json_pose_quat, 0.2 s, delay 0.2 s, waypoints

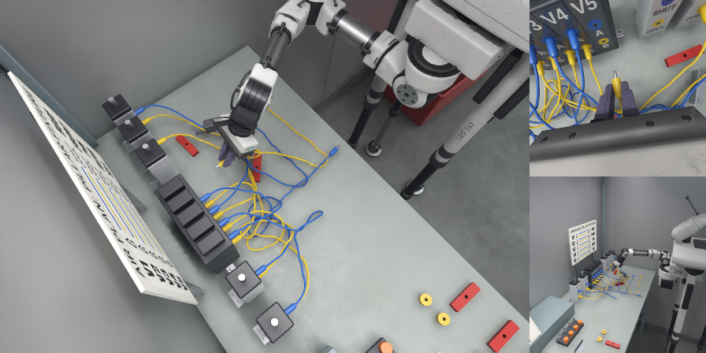R 728 -205 1006, 49 -5 -87, -10 -100 0, 13. Base. Camera 885 192 1846, -23 -32 -92, -76 64 -3
{"arm": {"position": [0.728, -0.205, 1.006], "rotation": [0.013, 0.965, -0.047, 0.257], "gripper": 0.013}, "base": [0.000, 0.000, 0.000]}

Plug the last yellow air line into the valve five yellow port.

{"arm": {"position": [0.774, -0.199, 0.950], "rotation": [0.005, 0.966, -0.018, 0.257], "gripper": 0.000}}
